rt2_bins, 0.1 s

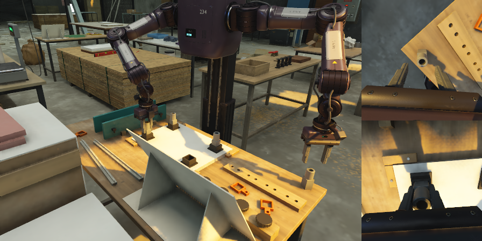R 382 -99 64, 0 0 -100, -99 12 0, 29. L 233 621 127, -1 0 -100, 61 -79 0, 56. Base. Camera 1128 744 625, -70 -58 -42, -65 76 1

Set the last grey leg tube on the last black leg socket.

0 128 128 128 128 128 128 255 128 128 128 128 128 128 125 128 128 128
